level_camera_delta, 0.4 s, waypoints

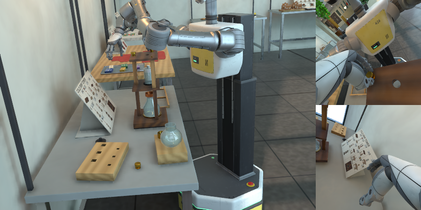R -303 412 2056, 0 100 0, -65 0 -76, 89, tips 10 -1 133, 26 104 135, 7 104 135, -11 44 71. L -61 321 1762, 0 100 0, -91 0 -41, 16, tips 16 -34 134, 27 -67 136, 4 -66 134, -11 -46 60. Base. Camera 727, -3 35 94, 100 7 0

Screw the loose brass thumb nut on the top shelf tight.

R500500500500500500501t500500500i500500500m500500500r500500500 L501498501500501500504t500503499i499497500m499496500r500501501 B500500500
